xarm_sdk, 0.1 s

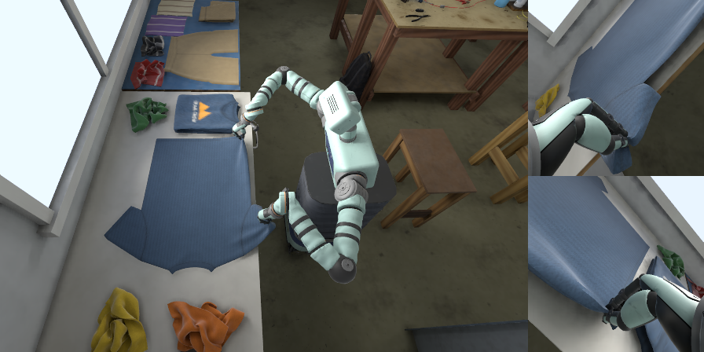R 547 -212 847, -16 0 -99, 99 1 -16, 0, tips 13 29 105, 18 40 105, 4 42 106. L 437 269 873, -21 0 -98, -98 -1 21, 0, tips 11 -30 105, 18 -38 104, 3 -39 105. Base. Camera 544 705 1932, -8 -53 -85, -100 6 6
right.set_servo_cartesian([547.0, -211.9, 847.1, -170.5, -0.1, 90.3])
right.set_gripper_position(0)
right.move_thumb(12.6, 28.7, 105.1)
right.move_index(18.0, 40.4, 104.9)
right.move_middle(4.1, 41.7, 105.7)
left.set_servo_cartesian([437.4, 269.3, 872.8, 167.7, 0.2, -89.5])
left.set_gripper_position(0)
left.move_thumb(11.3, -29.6, 104.7)
left.move_index(17.9, -37.6, 103.9)
left.move_middle(3.3, -39.0, 105.1)
base.move(0.0, 0.0, 0.0)

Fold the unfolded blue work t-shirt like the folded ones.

right.set_servo_cartesian([529.6, -212.0, 847.8, -168.5, 0.0, 90.3])
right.move_thumb(17.4, 66.3, 83.7)
right.move_index(14.1, 16.6, 90.0)
right.move_middle(4.2, 28.4, 97.6)
left.set_servo_cartesian([420.9, 269.2, 876.9, 165.2, 0.3, -89.6])
left.move_thumb(17.8, -65.7, 84.1)
left.move_index(13.9, -15.3, 89.9)
left.move_middle(4.8, -27.3, 97.9)
base.move(0.0, 0.2, 0.0)
